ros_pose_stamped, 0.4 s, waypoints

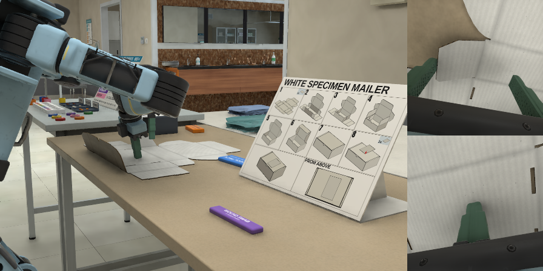R 426 -38 17, 22 16 -96, -4 -98 -18, 0. L 532 119 50, 0 -3 -100, -6 -100 3, 109. Base. Camera -199 -1355 331, 54 82 -17, 83 -55 0
right_pose: {position: {x: 0.4264, y: -0.0378, z: 0.0166}, orientation: {x: -0.990, y: 0.028, z: -0.109, w: 0.085}}
right_gripper: {position: 0.0000}
left_pose: {position: {x: 0.5317, y: 0.1193, z: 0.0497}, orientation: {x: 0.999, y: -0.029, z: 0.001, w: 0.014}}
left_gripper: {position: 0.1092}
base: {forward: 0.0000, left: 0.0000, turn_left: 0.000}

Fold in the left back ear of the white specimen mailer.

right_pose: {position: {x: 0.4261, y: -0.0383, z: 0.0068}, orientation: {x: -0.990, y: 0.028, z: -0.106, w: 0.084}}
left_pose: {position: {x: 0.5306, y: 0.1060, z: 0.0600}, orientation: {x: 0.999, y: -0.030, z: 0.000, w: 0.022}}
left_gripper: {position: 0.1080}
base: {forward: -0.0001, left: 0.0000, turn_left: 0.000}
